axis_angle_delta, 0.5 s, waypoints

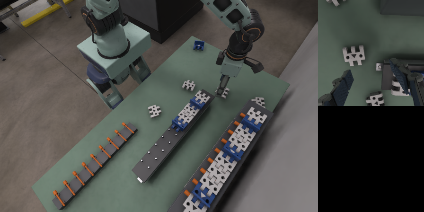R 493 172 110, 0 0 -100, 31 -95 0, 76. Base. Camera 598 -273 708, -36 30 -88, 74 66 -8

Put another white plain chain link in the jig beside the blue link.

position: 0.6 4.4 -4.2; rotation: -0.01 0.00 -1.00 7.0
base: 0.0 0.0 0.0
